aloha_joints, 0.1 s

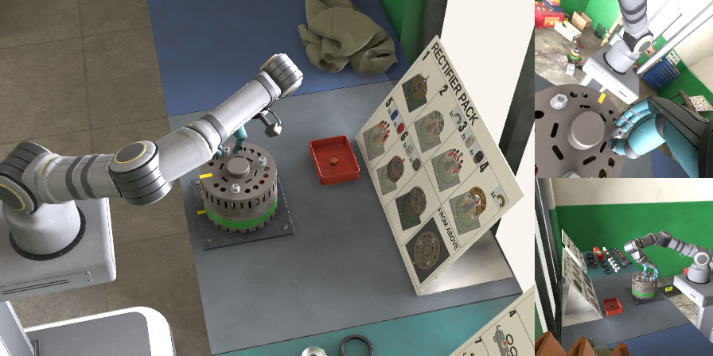R joints 39 67 86 75 -36 114 -122, 433 45 133, -1 0 -100, -96 27 1, 21, tips 13 23 104, 20 56 105, 5 56 105. Torso joints 496. Base. Camera 315 -1001 1279, 12 64 -76, 98 -21 -2
[0.683, 1.173, 1.495, 1.308, -0.625, 1.992, -2.125, 0.26, 0.013, 0.023, 0.104, 0.020, 0.056, 0.105, 0.005, 0.056, 0.105, 0.496, 0.000, 0.000, 0.000]

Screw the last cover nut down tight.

[0.679, 1.169, 1.491, 1.306, -0.620, 1.989, -2.125, 0.25, 0.013, 0.024, 0.104, 0.020, 0.054, 0.105, 0.005, 0.055, 0.105, 0.496, 0.000, 0.000, 0.000]
